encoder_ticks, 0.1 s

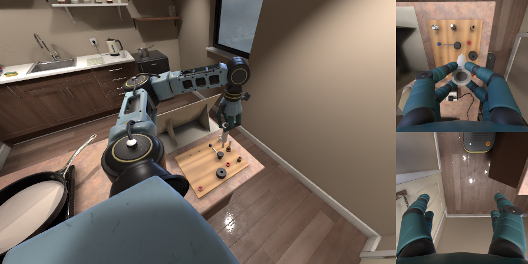R joints -31 147 33 94 -44 77 120, 485 -240 1285, 0 0 -100, 0 100 0, 112, tips 19 -66 131, 19 66 131, -19 66 131, -19 -66 131. L joints 83 79 -71 113 93 -101 124, 416 353 1201, 1 0 -100, -1 -100 0, 11, tips 19 12 130, 19 -15 130, -19 -15 130, -19 13 130. Torso joints 872. Base. Head 58 45. Camera 97 70 1575, 37 60 -71, 85 -53 0
1701,3716,2420,3115,1552,2928,3413,112,19,-66,131,19,66,131,-19,66,131,-19,-66,131,2996,2945,1234,3339,3111,901,3458,11,19,12,130,19,-15,130,-19,-15,130,-19,13,130,872,0,0,2048,2707,2559

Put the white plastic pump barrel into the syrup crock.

1701,3716,2419,3116,1552,2927,3413,112,19,-66,131,19,66,131,-19,66,131,-19,-66,131,3012,3033,1261,3393,3153,867,3429,0,19,4,127,19,-3,125,-19,0,124,-19,2,125,872,0,0,2048,2706,2559
